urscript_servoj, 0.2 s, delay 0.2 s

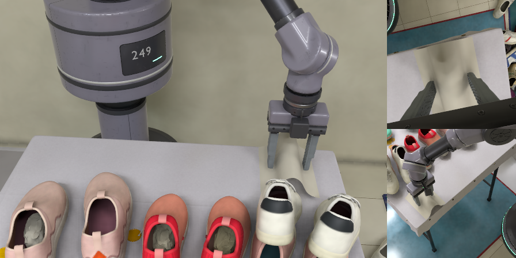R joints -3 73 58 -16 58 33, 634 30 677, 0 0 -100, 71 70 0, 64. Torso joints 45. Camera 1000 -561 1287, -59 52 -62, 65 76 1
servoj([-0.0501, 1.2674, 1.0047, -0.2710, 1.0117, 0.5748])
rq_move(107)
set_torso([0.045])

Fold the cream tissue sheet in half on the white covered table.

servoj([-0.0492, 1.2354, 1.0197, -0.2743, 1.0349, 0.5645])
rq_move(126)
